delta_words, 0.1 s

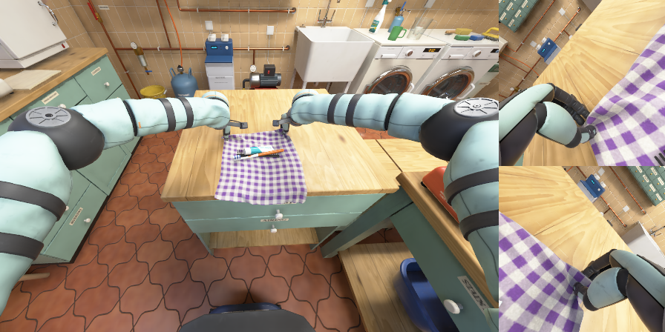R 140 415 519, 0 100 3, -5 -3 100, 0, tips 15 42 98, 16 49 103, 3 46 102. L -80 413 497, 0 100 3, 5 3 -100, 11, tips 13 -29 103, 18 -52 106, 3 -53 105. Base. Head -3 34. Camera 1245, 1 76 65, 100 -1 0

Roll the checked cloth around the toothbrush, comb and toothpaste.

R near 1 tipaway 0t502518490i500482492m501494499 L left 1 down 3 near 2 tipaway 0 close 5t500499501i500506500m500505500 B500500500 E500501
